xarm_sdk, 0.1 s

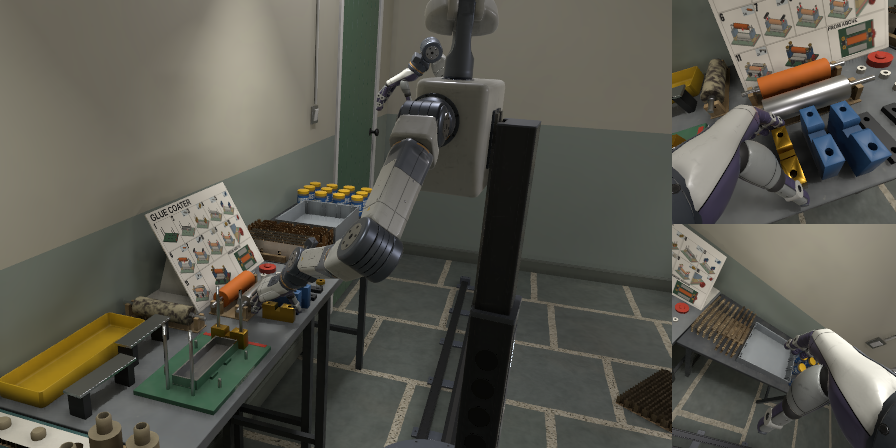R 340 -423 516, 0 0 -100, 100 0 0, 96, tips 15 -12 123, 21 106 124, 4 106 125, -13 107 122, -28 104 102. L 420 234 39, 6 -42 -91, -99 -14 0, 96, tips 15 9 124, 21 -103 125, 4 -102 125, -12 -104 122, -27 -101 104. Base. Camera -241 1412 701, 37 -88 -30, -91 -40 4
right.set_servo_cartesian([339.8, -422.5, 516.3, -180.0, 0.0, 90.0])
right.set_gripper_position(850)
right.move_thumb(15.0, -12.0, 123.1)
right.move_index(21.1, 105.7, 124.2)
right.move_middle(4.0, 106.2, 125.3)
right.move_ring(-12.5, 106.7, 121.6)
right.move_little(-28.1, 104.4, 102.2)
left.set_servo_cartesian([420.2, 233.7, 38.6, 180.0, -25.1, -82.1])
left.set_gripper_position(849)
left.move_thumb(14.8, 8.7, 124.1)
left.move_index(21.2, -102.9, 125.2)
left.move_middle(4.0, -101.5, 125.2)
left.move_ring(-12.4, -103.7, 122.0)
left.move_little(-27.3, -100.9, 104.1)
base.move(0.0, 0.0, 0.0)

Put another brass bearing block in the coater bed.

right.set_servo_cartesian([340.1, -422.6, 516.2, -180.0, 0.0, 90.0])
left.set_servo_cartesian([421.0, 233.1, 37.5, 179.9, -25.1, -82.1])
left.set_gripper_position(850)
left.move_thumb(14.8, 8.7, 124.4)
left.move_index(21.2, -102.9, 125.4)
left.move_middle(4.0, -102.6, 125.0)
left.move_ring(-12.4, -104.0, 121.8)
left.move_little(-28.1, -103.0, 102.9)
base.move(0.0, -0.1, 0.0)
